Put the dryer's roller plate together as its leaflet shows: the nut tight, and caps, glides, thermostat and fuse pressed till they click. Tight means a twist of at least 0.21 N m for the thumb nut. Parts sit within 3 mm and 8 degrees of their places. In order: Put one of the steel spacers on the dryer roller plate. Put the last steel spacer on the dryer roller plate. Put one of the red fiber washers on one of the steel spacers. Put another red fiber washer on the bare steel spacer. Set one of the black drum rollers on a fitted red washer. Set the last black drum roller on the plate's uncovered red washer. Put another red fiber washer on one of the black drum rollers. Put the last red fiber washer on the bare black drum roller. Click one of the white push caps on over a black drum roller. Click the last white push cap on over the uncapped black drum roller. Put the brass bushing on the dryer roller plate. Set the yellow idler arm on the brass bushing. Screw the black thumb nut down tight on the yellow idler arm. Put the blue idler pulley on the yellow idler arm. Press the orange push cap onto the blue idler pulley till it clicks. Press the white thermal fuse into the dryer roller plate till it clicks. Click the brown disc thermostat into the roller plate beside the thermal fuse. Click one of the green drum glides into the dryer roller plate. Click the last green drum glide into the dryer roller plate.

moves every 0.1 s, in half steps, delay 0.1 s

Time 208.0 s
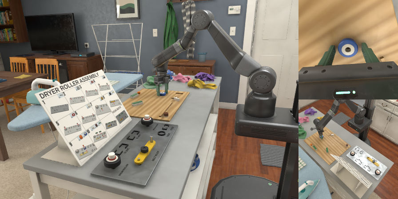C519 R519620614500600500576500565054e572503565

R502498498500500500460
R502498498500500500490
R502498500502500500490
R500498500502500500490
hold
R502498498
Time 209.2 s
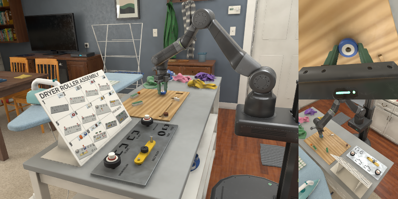C519 R519615614500600501576500565047e573501564

R495412450
R490438413
R487472383
R484492371
R484496371
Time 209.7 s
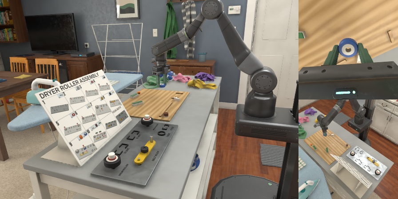C519 R517600592500600501576499565047e580490551

R486498373
R486500373
R486500371
R486498369
R486498369
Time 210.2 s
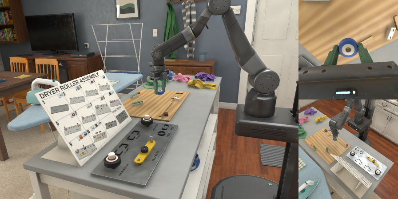C519 R512600556500600501576499565047e582486533

R484498369
R484496371
R484496373
R484498373
R484500373
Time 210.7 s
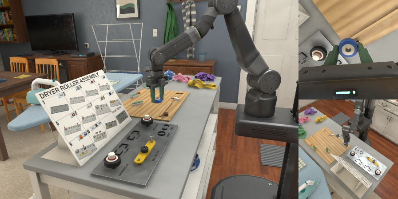C519 R507599520500600501576499565047e582485517

R484500371
R484498371
R484498371
R484498371
R486498373
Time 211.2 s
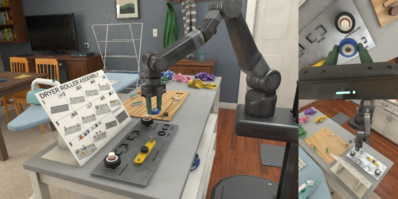C519 R502600484500600501576499565047e579490500

R488498375
R489504382
R491512398
R494528434
R497540470
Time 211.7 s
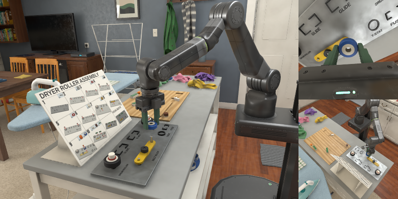C519 R499602452500600501576499565047e576500484

R499528492
hold
hold
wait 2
R502498504
hold
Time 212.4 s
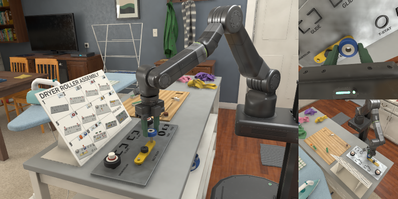C519 R498607450500600501576499565047e574503481

hold
hold
R504500502
R504504504
R504508504
R504510504
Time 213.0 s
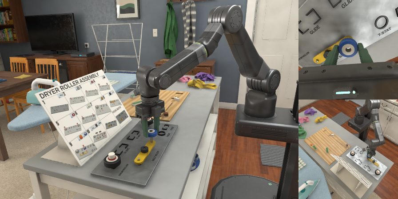C519 R499608451500600501576499565047e574503481

R502510502
R502510502
R502512504
R502510504
R502510504
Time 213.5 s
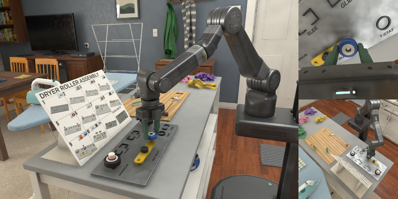C519 R499611451500600500576500565047e573504480

R502510504
R502510504
R502508504
R502508504
R502510504
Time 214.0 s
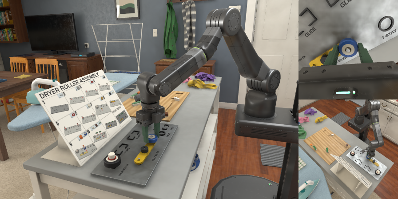C519 R499614451500600500576500565047e572506480

R502508504500500500515
R502504502500500500514
R502498502
hold
hold
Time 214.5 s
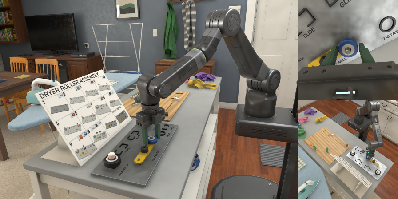C519 R499616451500600500576500565061e571506479

R502498502
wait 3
R502466500
R502434502
R502422502
R502430502
